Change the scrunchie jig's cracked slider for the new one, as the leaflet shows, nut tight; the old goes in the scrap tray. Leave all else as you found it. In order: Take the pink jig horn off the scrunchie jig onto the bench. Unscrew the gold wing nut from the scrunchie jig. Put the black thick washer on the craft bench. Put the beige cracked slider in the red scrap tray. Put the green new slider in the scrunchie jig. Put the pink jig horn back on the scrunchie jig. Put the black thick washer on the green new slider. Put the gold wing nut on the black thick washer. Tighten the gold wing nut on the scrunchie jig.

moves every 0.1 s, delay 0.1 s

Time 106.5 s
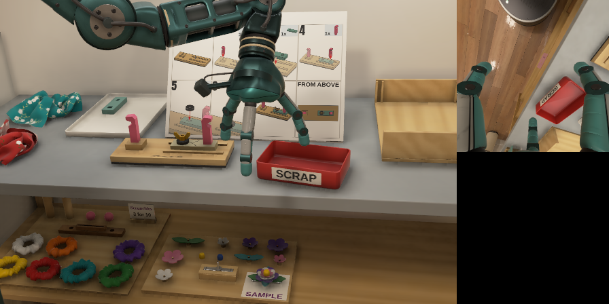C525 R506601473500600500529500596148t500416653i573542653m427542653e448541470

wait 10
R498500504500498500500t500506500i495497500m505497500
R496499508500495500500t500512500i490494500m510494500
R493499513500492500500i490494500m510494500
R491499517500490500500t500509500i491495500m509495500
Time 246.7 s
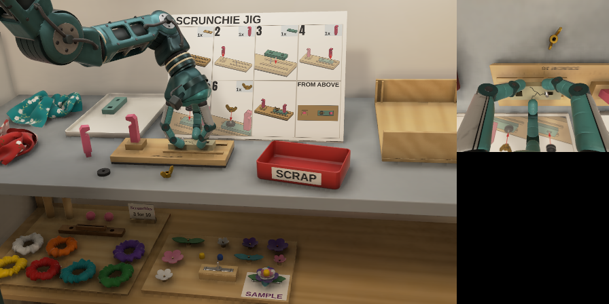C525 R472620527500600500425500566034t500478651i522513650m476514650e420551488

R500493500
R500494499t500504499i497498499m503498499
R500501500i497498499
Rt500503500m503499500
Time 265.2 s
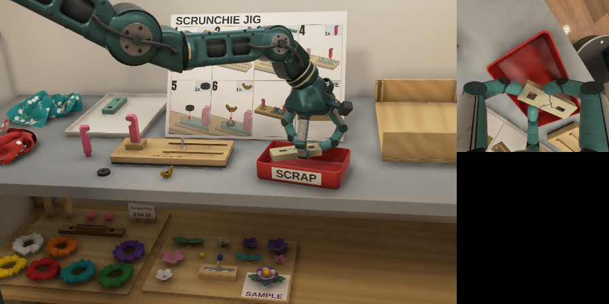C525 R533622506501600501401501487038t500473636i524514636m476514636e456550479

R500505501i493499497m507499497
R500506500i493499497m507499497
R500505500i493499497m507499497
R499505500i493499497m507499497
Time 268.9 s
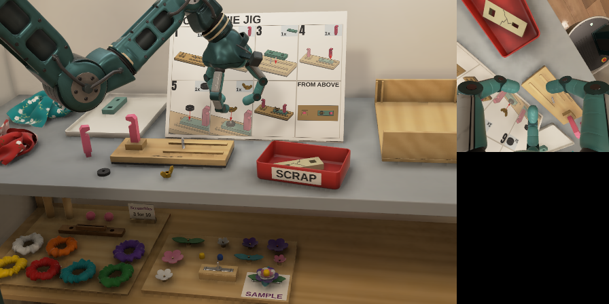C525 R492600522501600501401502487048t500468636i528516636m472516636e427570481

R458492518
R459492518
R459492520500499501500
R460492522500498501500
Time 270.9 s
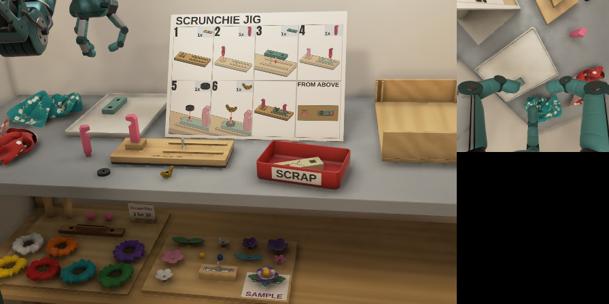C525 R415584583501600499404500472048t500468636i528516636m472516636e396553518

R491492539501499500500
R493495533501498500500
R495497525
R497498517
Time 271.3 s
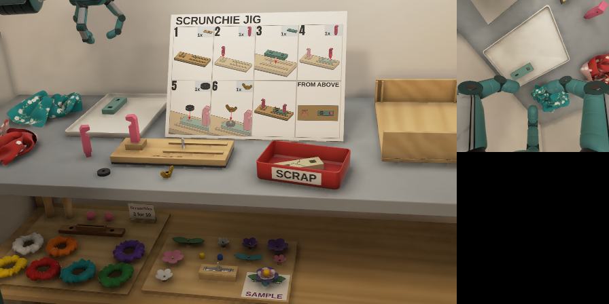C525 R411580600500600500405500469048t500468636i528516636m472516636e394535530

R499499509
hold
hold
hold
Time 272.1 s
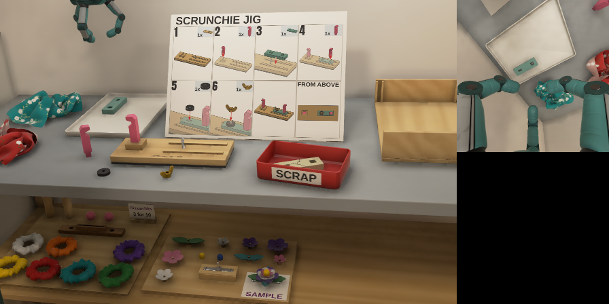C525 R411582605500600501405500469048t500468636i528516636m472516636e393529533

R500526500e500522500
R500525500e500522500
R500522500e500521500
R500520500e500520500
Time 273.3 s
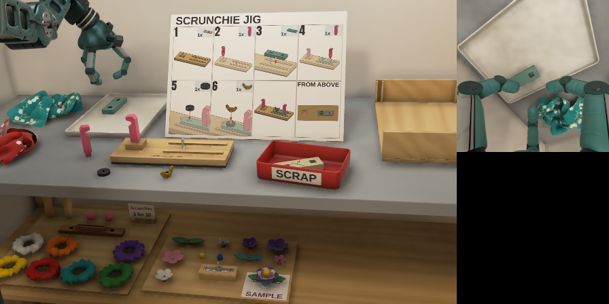C525 R410610605500600501405500469048t500468636i528516636m472516636e393556533

R500509500e500515500
hold
hold
hold
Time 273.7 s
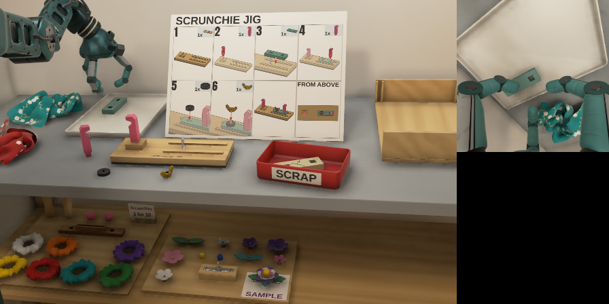C525 R410615605500600501405500469048t500468636i528516636m472516636e393563533

hold
hold
R502502502i499500500m501500500
R503503503499500500500t500503500i496498499m503498499
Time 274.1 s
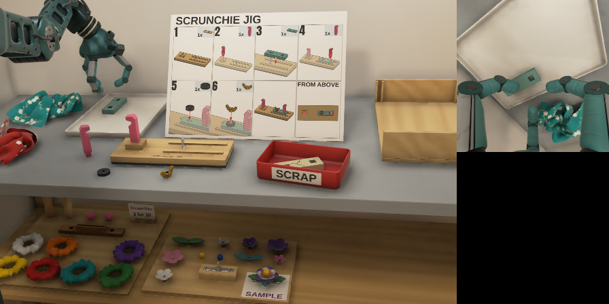C525 R411615605500600501405500469048t500468636i528516636m472516636e393562533

R503502504t500502500i499499500m501499500
R502503503i498499499m502499499
Ri501501501m499500501
hold
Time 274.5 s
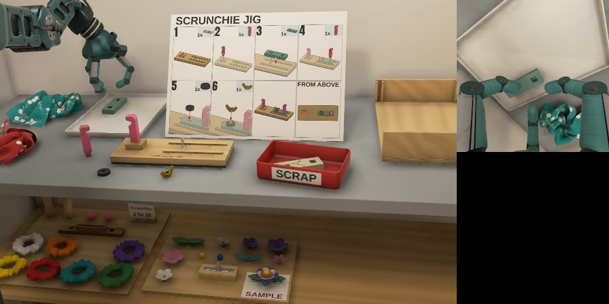C525 R412616606500600500405500469043t500470636i526515636m474515636e394557535

hold
hold
R500502500
R500509500e500507501
R500517500e500515501
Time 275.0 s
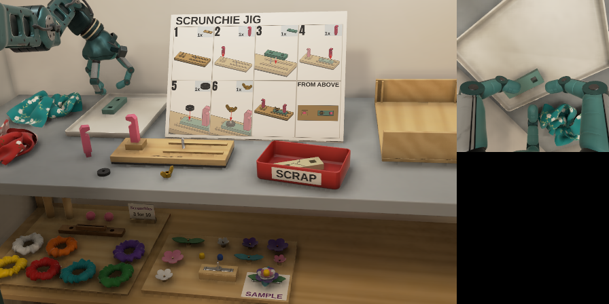C525 R412617606500600500405500469045t500470636i527515637m473515637e394557535

R500522500e500518501
R500521501e500517501
R500516500e500519500
R500507500e500515500
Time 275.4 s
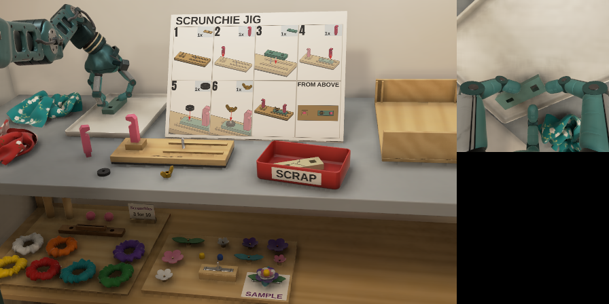C525 R412626606500600500405500469045t500470636i527515637m473515637e394564535

hold
hold
hold
hold
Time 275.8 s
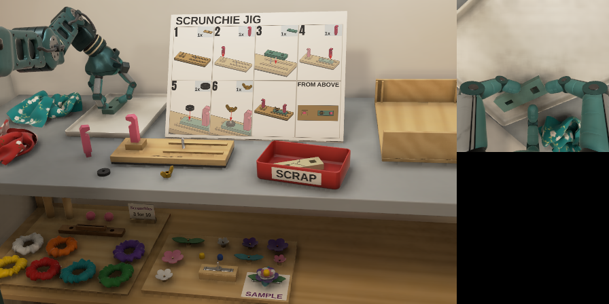C525 R412627607500600500405500469045t500470636i527515637m473515637e394568535

hold
R500501500
R500502500
R500502500
R500503500e501504500
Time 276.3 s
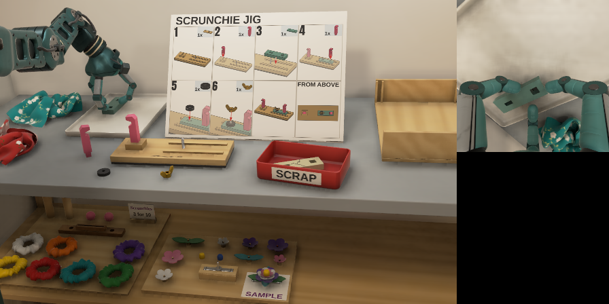C525 R412628607500600500405500469045t500470636i527515637m473515637e394568535

R500504500
R500504500e500506500
R500503500
R500505499e501505500
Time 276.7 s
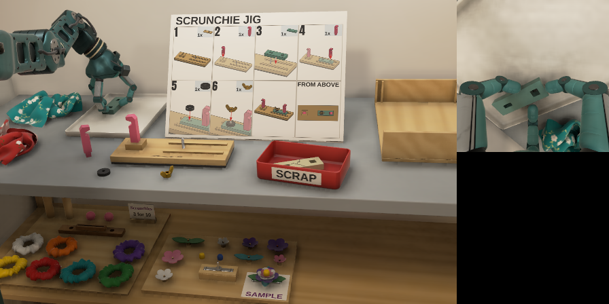C525 R412629607500600500405500469045t500470636i527515637m473515637e394570535

R500504500e501504500
R500504500
R500502500
R500502500e500502500
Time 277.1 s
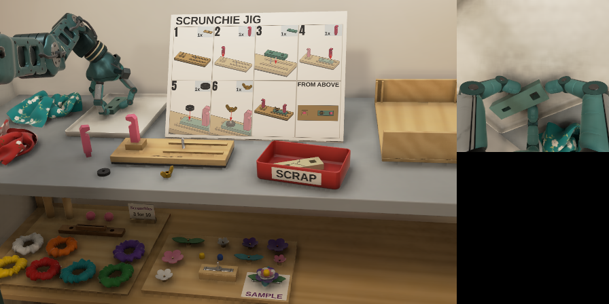C525 R412631607500600500405500469045t500470636i527515637m473515637e394571535

hold
hold
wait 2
Rt500505500i496498500m504498500
Rt500506500i495497500m505497500
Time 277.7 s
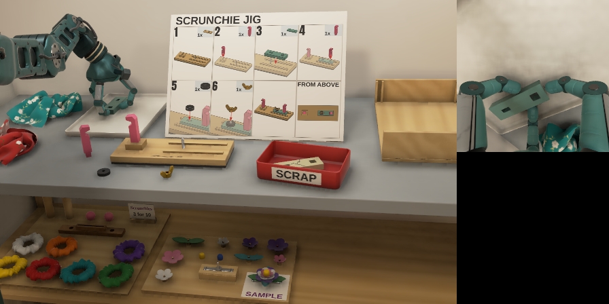C525 R412631606500600500405500469045t500470636i527515637m473515637e394572535

hold
Rt500499500i499499499m501499499
Rt500501498i496498497m504498497
Rt500503497i494497496m506496496
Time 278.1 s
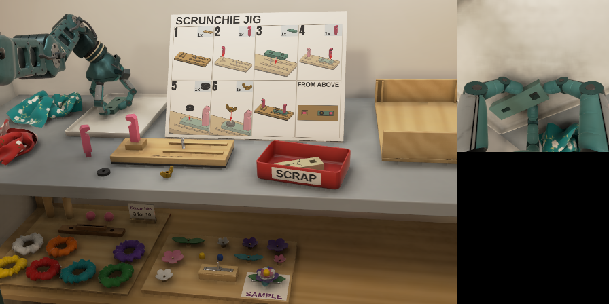C525 R412631606500600500405500469039t500472637i524514637m476514637e394572535

Ri495497497m505497497
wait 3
Ri497498499
hold
hold
R500498500
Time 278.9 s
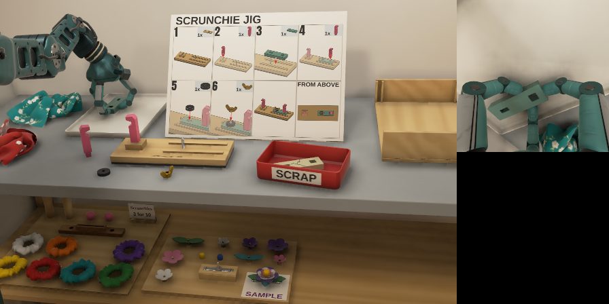C525 R412631606500600500405500469037t500473636i522513636m476514636e394572535

R500495500
R501493500
R501493499i498498499m504496498
R500493499i498498499m504496498
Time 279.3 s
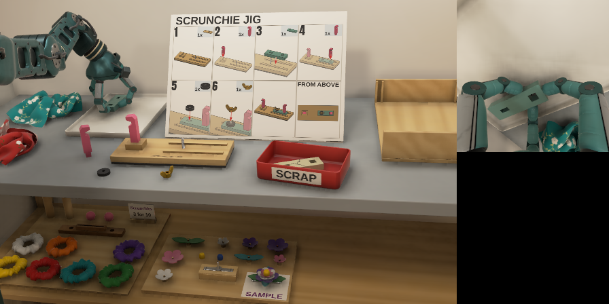C525 R412630607500600500405500469037t500473636i522513636m476514636e394572535

R500493500i498498499m504496498
R500493500i498498499m504496497
R499495500i498498499m504496497
R499498500i498498499m504495497
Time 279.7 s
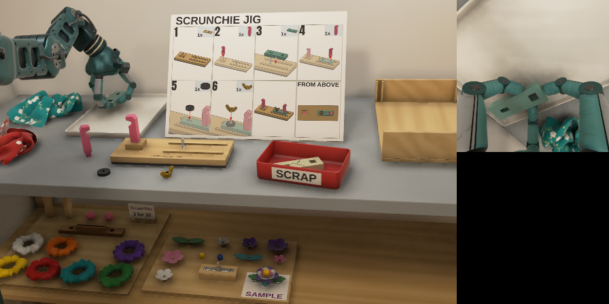C525 R412627606500600500405500469037t500473636i522513636m476514636e394572535

R500499500t500504498i498498499m504495497
Ri498498499m504495497
Ri498498499m504495497
Ri498498499m504495497
R500498500i498498499m504495497
R500494500i499498499m504495497e500494500
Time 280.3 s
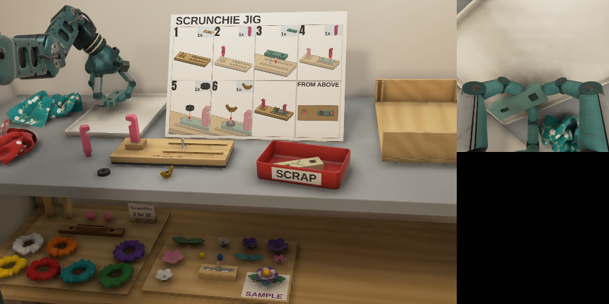C525 R412626606500600500405500469037t500473636i522513636m476514636e394572535

R500489500i499498499m504495497e500488500
R500485500i499498499m504495497e500484500
R500482500i500499500m503495498e500482500
R500477500t500503498i500499500m503496498e500480500
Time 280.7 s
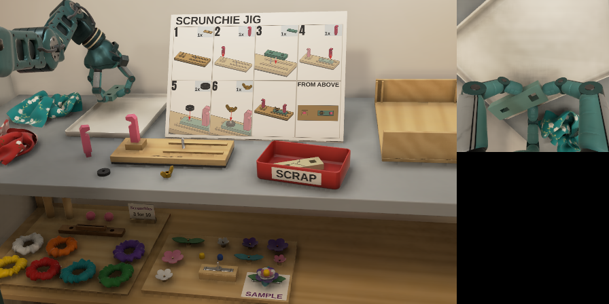C525 R412622606500600500405500469037t500473636i522513636m476514636e394567535

R500474500i500499500m503496498e500478500
R500474500i500499500m503496498e500478500
R500477500i500499500m503496498e500479500
R500480500i500499500m503496498e500480500
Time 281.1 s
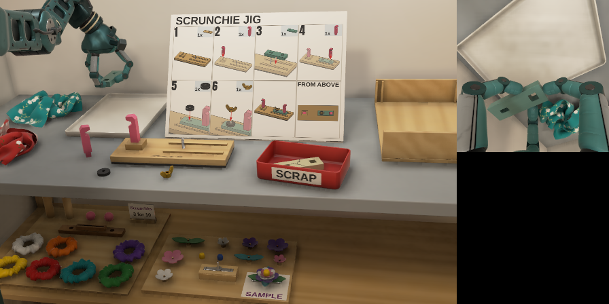C525 R412611607500600500405500469037t500473636i523513636m476514636e394558535

R500480500i500499500m503496499e500480500
R500479500i500498500m503496499e500480500
R500480500i500498500m503496498e500480500
R500480499i500498500m503496498e500480500
